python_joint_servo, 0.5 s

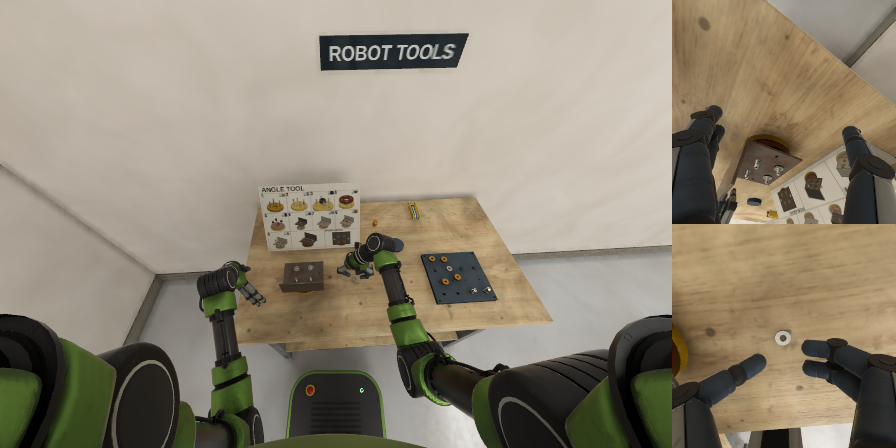R joints -10 8 90 39 -90 101, 506 -76 46, 0 0 -100, 3 -100 0, 34, tips 0 -26 130, 12 25 130, -12 25 131. L joints 20 -13 119 5 -64 -165, 447 306 97, 13 -22 -97, 86 50 0, 126, tips 0 75 145, 12 -74 147, -12 -74 147. Torso joints 707. Base. Head 0 52. Camera 108 1 887, 62 0 -78, 0 -100 0
right.servo_j([-0.174, 0.136, 1.565, 0.686, -1.578, 1.765])
right.gripper.move(0.034)
right.move_thumb(0.000, -0.026, 0.130)
right.move_index(0.012, 0.025, 0.130)
right.move_middle(-0.012, 0.025, 0.131)
left.servo_j([0.348, -0.228, 2.077, 0.090, -1.113, -2.873])
left.gripper.move(0.126)
left.move_thumb(0.000, 0.075, 0.145)
left.move_index(0.012, -0.074, 0.147)
left.move_middle(-0.012, -0.074, 0.147)
torso.move(0.707)
base.move(0.000, 0.000, 0.000)
head.move(0.001, 0.901)

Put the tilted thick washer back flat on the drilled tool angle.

right.servo_j([-0.178, 0.140, 1.460, 0.688, -1.498, 1.704])
right.move_index(0.012, 0.025, 0.131)
right.move_middle(-0.012, 0.026, 0.131)
head.move(-0.001, 0.901)
